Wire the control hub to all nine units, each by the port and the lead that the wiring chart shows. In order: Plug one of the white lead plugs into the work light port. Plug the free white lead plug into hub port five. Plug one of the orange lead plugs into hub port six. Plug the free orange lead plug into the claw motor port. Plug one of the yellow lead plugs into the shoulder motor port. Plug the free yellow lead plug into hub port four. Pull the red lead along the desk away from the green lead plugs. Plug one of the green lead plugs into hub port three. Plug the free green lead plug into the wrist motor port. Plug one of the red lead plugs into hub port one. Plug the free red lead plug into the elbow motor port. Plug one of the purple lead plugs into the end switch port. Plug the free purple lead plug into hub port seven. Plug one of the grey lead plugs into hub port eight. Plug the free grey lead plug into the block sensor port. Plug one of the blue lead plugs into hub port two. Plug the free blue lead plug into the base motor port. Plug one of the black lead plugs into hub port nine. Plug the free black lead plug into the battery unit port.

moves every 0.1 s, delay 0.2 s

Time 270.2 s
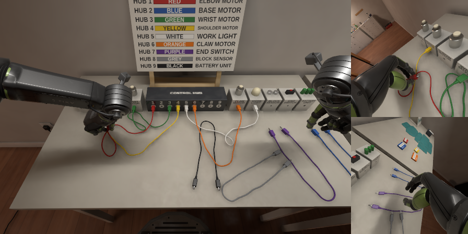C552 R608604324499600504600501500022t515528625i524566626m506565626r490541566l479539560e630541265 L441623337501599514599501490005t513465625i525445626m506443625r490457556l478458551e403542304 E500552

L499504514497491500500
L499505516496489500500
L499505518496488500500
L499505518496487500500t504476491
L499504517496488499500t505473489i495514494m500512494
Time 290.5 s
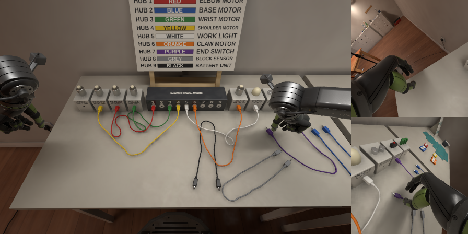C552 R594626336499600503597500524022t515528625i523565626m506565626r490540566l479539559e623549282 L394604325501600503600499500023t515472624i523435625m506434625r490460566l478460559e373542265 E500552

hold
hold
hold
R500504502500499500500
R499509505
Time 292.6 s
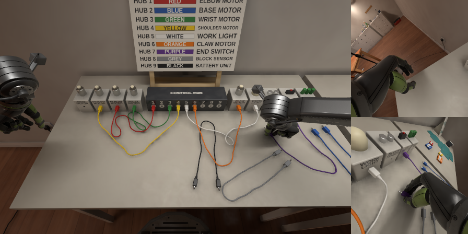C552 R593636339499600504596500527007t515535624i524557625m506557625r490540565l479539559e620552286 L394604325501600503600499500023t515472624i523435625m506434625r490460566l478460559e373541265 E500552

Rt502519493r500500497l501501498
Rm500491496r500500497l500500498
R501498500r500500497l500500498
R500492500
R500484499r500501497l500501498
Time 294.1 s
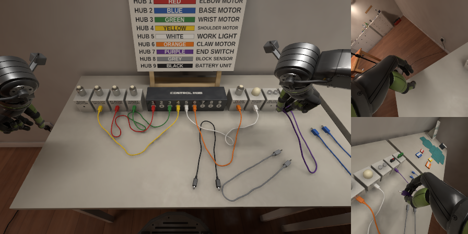C552 R579596338498600508598500521006t515537624i523558625m506557625r490543556l478542551e616535287 L394604325500600503600500500023t515472624i523435625m506434625r490460566l478460559e373541265 E500552

R441498497502503500500e448473533
R442500496502503500500e447480529
R443506497502502501500e448492527
R445514497501502501500e447499525
R455525497501502501500e450503520
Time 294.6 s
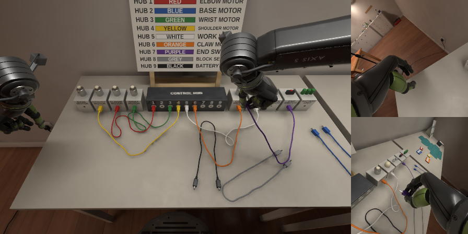C552 R550595337499599511599500517005t514537624i523558625m504557625r490543556l478542551e589523304 L394604324501600503600499500023t515472624i523435625m506434625r490460566l478460559e373541265 E500552

R468535498502502501500e461513517
R482538498
R492536498501501501500e489526511
R498531499e495525508
R500524499
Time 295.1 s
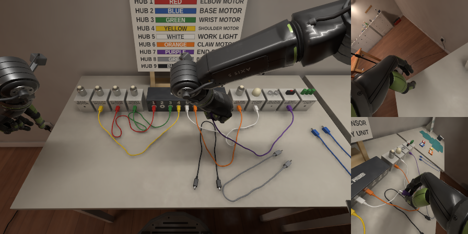C552 R531614337498599513599500513006t514537624i523558625m504557625r490543556l478542551e571531313 L395604324501600503600499500023t515472624i523435625m506434625r490460566l478460559e374541265 E500552

R500517499
R501511499
R501505499
hold
hold
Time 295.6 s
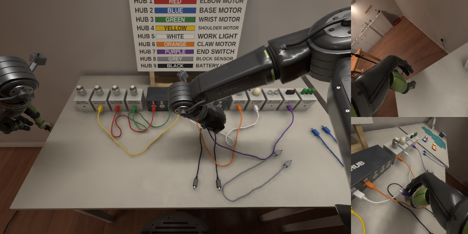C552 R530623337498599513599500513005t514537624i523558625m504557625r490543556l478542551e569538315 L395604324501600503600499500023t515472624i523435625m506434625r490460566l478460559e373541265 E500552

R501501505500502500500
R501504512499504500500
R501506518497506500500
R501507521496508500500
R500507522496509500500
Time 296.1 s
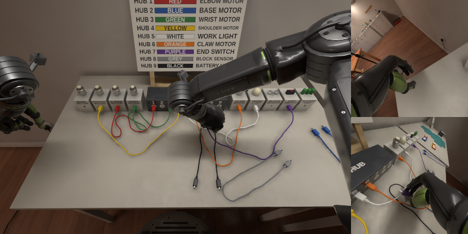C552 R530625342499599511600500507005t514537624i523558625m504557625r490543556l478542551e567540316 L395604324501600503600499500023t515472624i523435625m506434625r490460566l478460559e373541265 E500552

R501506521496509500500
R501504519497507501500
R501503515499504501500
R501502510500502500500
R501501507
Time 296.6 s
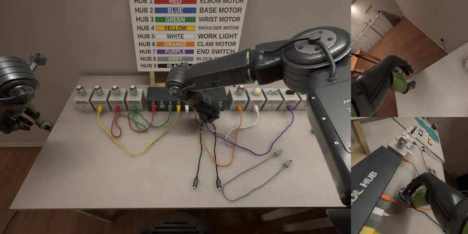C552 R530628352500600505600501494005t514537624i523558625m504557625r490543556l478542551e562546317 L395604324501600503600499500023t515472624i523435625m506434625r490460566l478460559e373541265 E500552

hold
hold
hold
R501499503
R501499507
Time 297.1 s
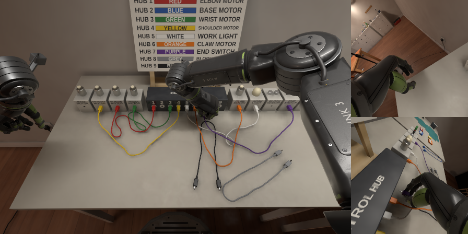C552 R530629355500600505600500493005t514537624i523558625m504557625r490543556l478542551e561547317 L395604324501600503600499500023t515472624i523435625m506434625r490460566l478460559e373541265 E500552

R500499508
R500499507
R501499505
R501499503
R501499501
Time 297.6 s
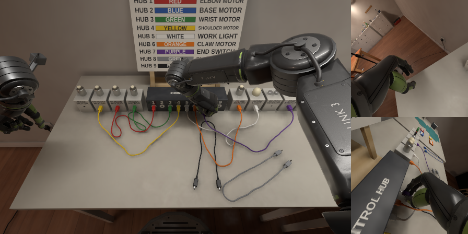C552 R530629358500600505600500493005t514537624i523558625m504557625r490543556l478542551e559548317 L395604324501600503600499500023t515472624i523435625m506434625r490460566l478460559e373541265 E500552

R501499501
R501499501
R501499501
R501499502
hold
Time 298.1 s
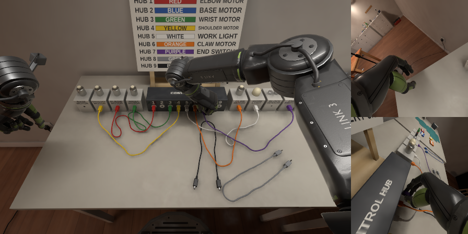C552 R530629360500600505600500493005t514537624i523558625m504557625r490543556l478542551e559549317 L395604324501600503600499500023t515472624i523435625m506434625r490460566l478460559e373541265 E500552

hold
hold
R500499502500503500500
R499498503499505500500
R499498504500504500500
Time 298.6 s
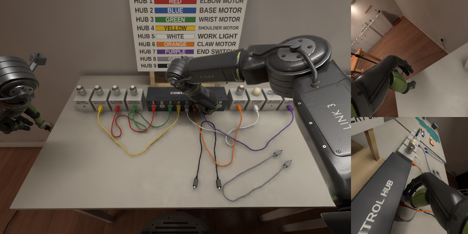C552 R530629361500600504600500491005t514537624i523558625m504557625r490543556l478542551e558549318 L395604324501600503600499500023t515472624i523435625m506434625r490460566l478460559e373541265 E500552

R499498504500503500500
R500499505500503501500
R500499504500502501500
R499498505501502500500
R499498506
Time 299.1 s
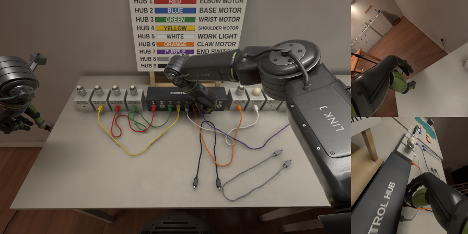C552 R530629362500600502599500484005t514537624i523559625m504557625r490543556l478542551e555551318 L395604325501600503600499500023t515472624i523435625m506434625r490460566l478460559e373541265 E500552

R500498507
R500498508
R500498509
R500498510
R500498511
